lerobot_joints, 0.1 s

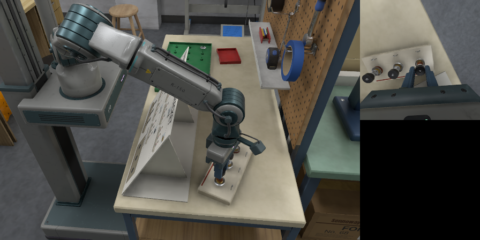R joints 61 57 48 82 -46 61 -157, 563 -328 904, 0 0 -100, -46 -89 0, 25. Torso joints 541. Base. Camera 504 -848 1546, -8 74 -66, 100 9 -1
{"j1.pos": 60.9, "j2.pos": 57.4, "j3.pos": 47.7, "j4.pos": 81.9, "j5.pos": -45.6, "j6.pos": 60.9, "j7.pos": -156.9, "grip.pos": 22, "t1.pos": 540.8, "forward.pos": 0.0, "left.pos": 0.0, "turn_left.pos": 0.0}

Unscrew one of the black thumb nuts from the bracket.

{"j1.pos": 60.9, "j2.pos": 57.4, "j3.pos": 47.7, "j4.pos": 81.8, "j5.pos": -45.6, "j6.pos": 60.9, "j7.pos": -156.9, "grip.pos": 36, "t1.pos": 540.8, "forward.pos": 0.0, "left.pos": 0.0, "turn_left.pos": 0.0}
